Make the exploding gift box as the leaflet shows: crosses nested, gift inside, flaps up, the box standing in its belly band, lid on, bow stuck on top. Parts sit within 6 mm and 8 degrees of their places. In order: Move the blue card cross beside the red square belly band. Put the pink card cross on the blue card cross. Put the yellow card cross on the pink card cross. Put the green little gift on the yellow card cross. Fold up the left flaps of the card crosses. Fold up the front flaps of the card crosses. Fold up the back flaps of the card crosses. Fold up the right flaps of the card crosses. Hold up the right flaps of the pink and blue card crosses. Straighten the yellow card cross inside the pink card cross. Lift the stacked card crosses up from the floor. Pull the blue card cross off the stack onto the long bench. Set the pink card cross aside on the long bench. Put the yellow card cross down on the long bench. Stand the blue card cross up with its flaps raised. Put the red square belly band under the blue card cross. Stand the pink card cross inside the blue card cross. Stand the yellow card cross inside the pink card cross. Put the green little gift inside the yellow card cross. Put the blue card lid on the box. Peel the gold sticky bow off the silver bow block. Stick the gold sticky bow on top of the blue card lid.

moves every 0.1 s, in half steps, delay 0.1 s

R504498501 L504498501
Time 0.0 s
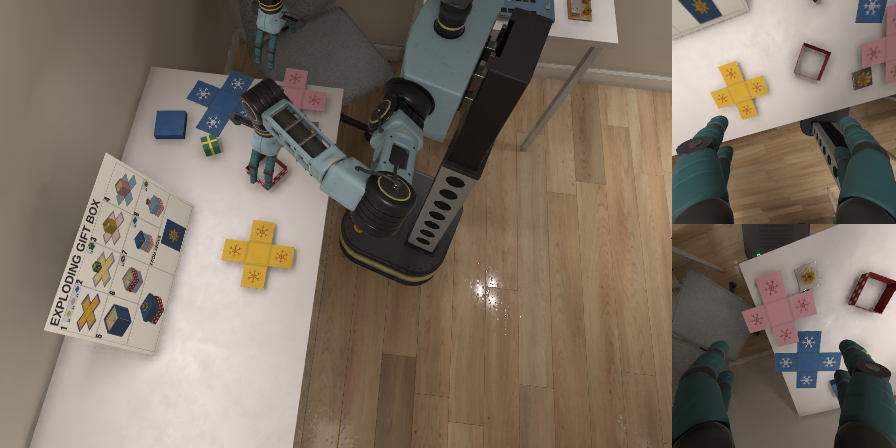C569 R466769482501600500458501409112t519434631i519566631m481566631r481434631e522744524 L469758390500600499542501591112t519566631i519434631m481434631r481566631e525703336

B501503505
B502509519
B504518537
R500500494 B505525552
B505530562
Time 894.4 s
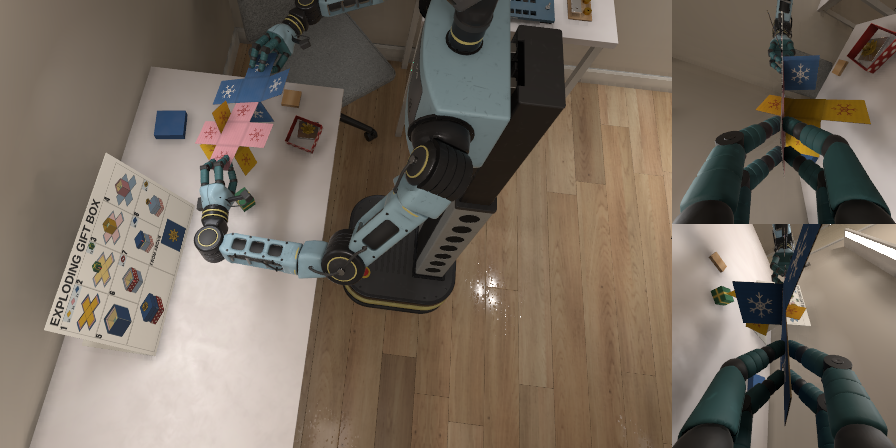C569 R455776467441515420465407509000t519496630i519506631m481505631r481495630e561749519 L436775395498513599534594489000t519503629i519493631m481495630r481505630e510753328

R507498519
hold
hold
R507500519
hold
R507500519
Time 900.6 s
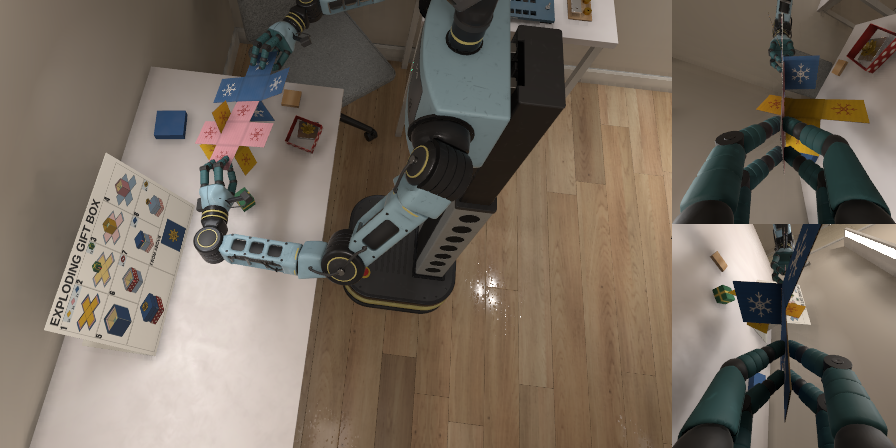C569 R455776469441515420465407509000t519496630i519506631m481505631r481495630e562748519 L435775394498513599534594489000t519503629i519493631m481495630r481505630e510753328

hold
hold
hold
hold
hold
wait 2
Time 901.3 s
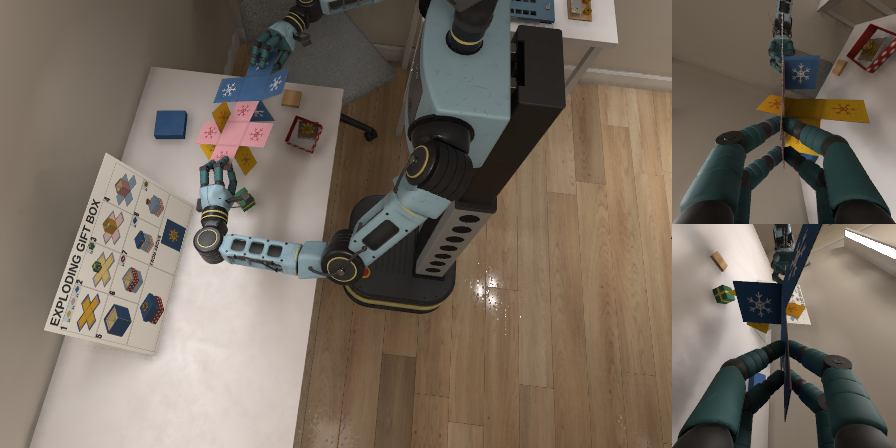C569 R455776469441515420465407509000t519496630i519506631m481505631r481495630e562748519 L435775394498513599534594489000t519503629i519493631m481495630r481505630e510752328

hold
hold
hold
hold
hold
hold
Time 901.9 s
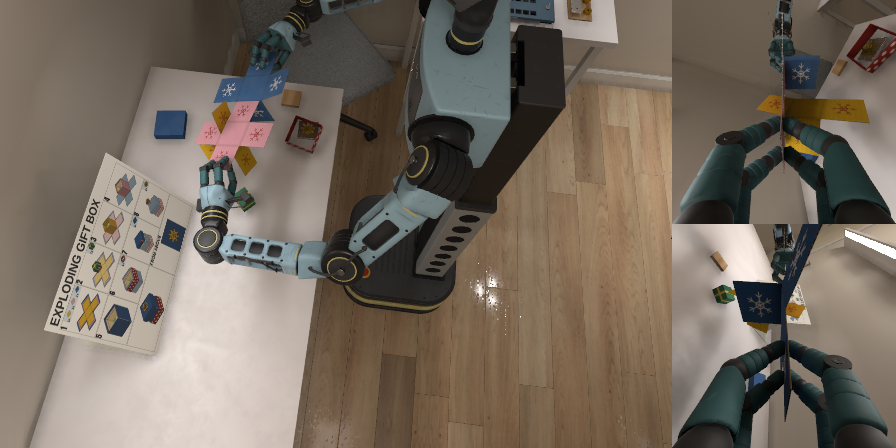C569 R455776469441515420465407509000t519496630i519506631m481505631r481495630e562748519 L435775394498513599534594489000t519503629i519493631m481495630r481505630e510752328

hold
hold
hold
hold
hold
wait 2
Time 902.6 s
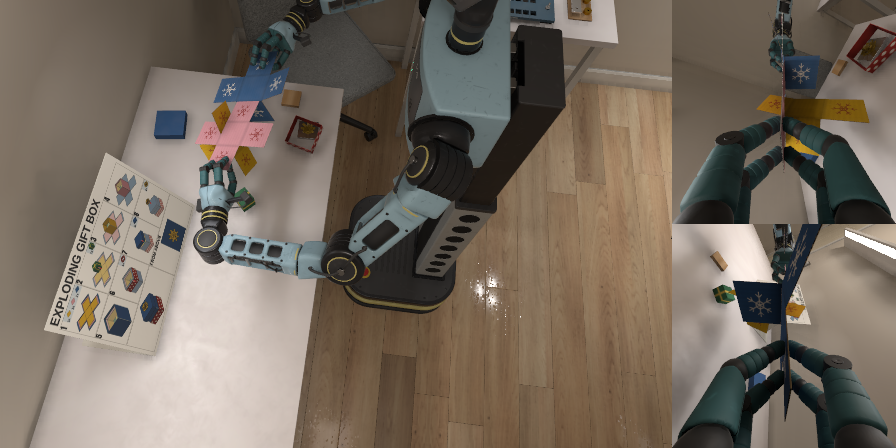C569 R455776470441515420465407509000t519496630i519506631m481505631r481495630e562748519 L435775394498513599534594489000t519503629i519493631m481495630r481505630e510752328

R506498513
R506498515
R506498517
R506498517
R506498517
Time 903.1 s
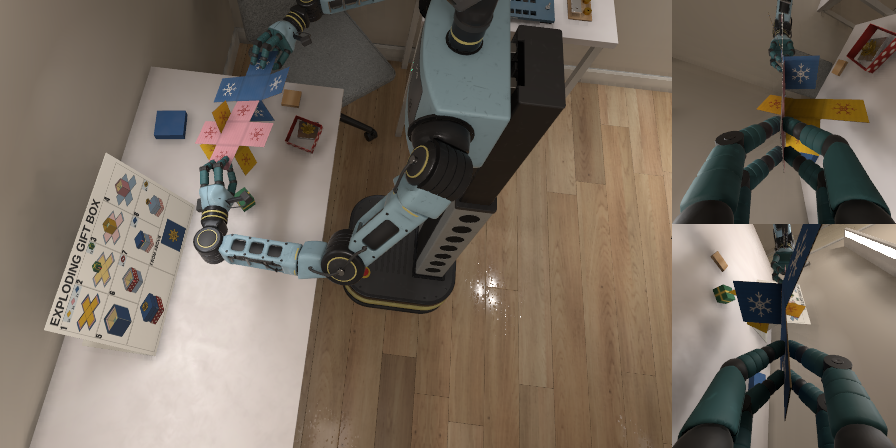C569 R456776470441515420465407509000t519496630i519506631m481505631r481495630e562748520 L435775394498513599534594489000t519503629i519493631m481495630r481505630e510752328

R506498517
R506498517
R506498517
R507498519
hold
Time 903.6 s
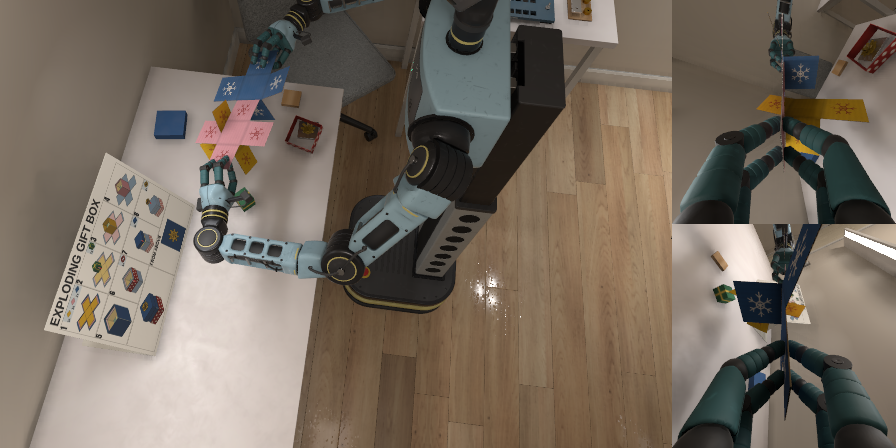C569 R456776471441515420465407509000t519496630i519506631m481505631r481495630e562748520 L435775394498513599534594489000t519503629i519493631m481495630r481505630e510753328

hold
hold
R508498517
R509498519
hold
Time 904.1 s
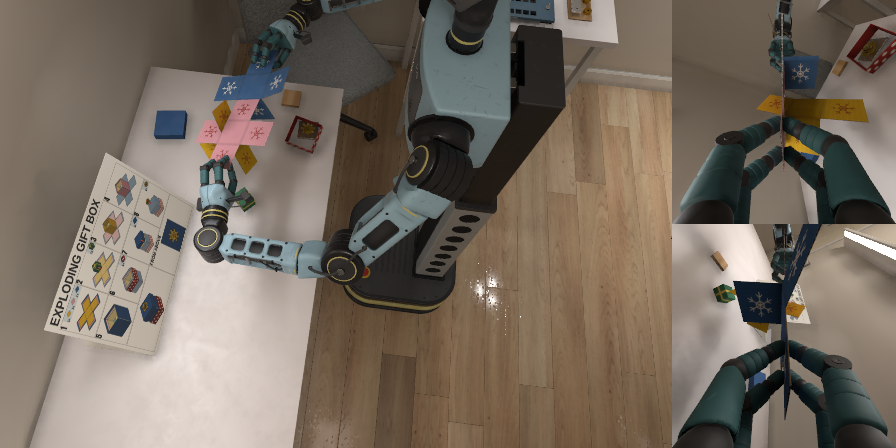C569 R456776471441515420465407509000t519496630i519506631m481505631r481495630e562748520 L436775394498512599534594489000t519503629i519493631m481495630r481505630e510753328

hold
hold
R506500517
hold
R507498519
R507498519
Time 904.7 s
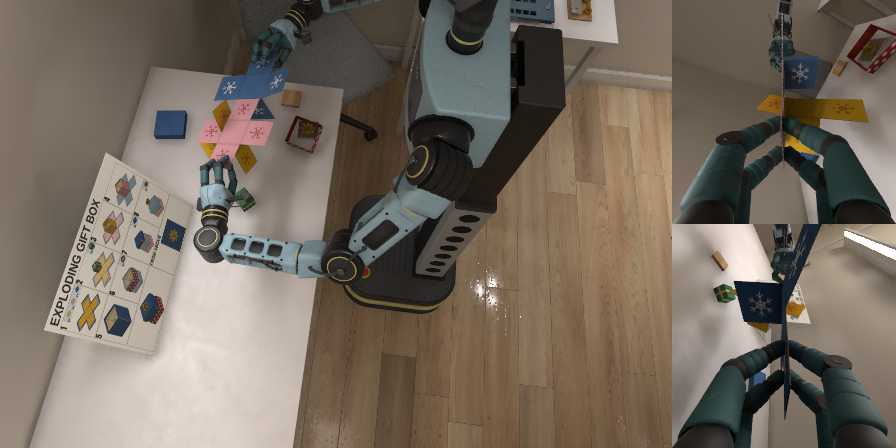C569 R456776471441515420465407509000t519496630i519506631m481505631r481495630e563748520 L436775394498512599534594489000t519503629i519493631m481495630r481505630e510753328

hold
hold
hold
R507498519
hold
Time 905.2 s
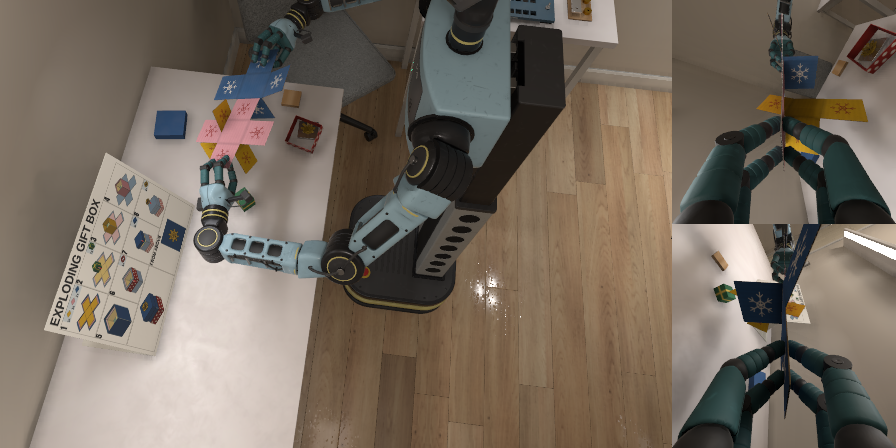C569 R456776472441515420465407509000t519496630i519506631m481505631r481495630e563748520 L436775394498512599534594489000t519503629i519493631m481494630r481505630e510753328

hold
hold
R509500519
hold
hold
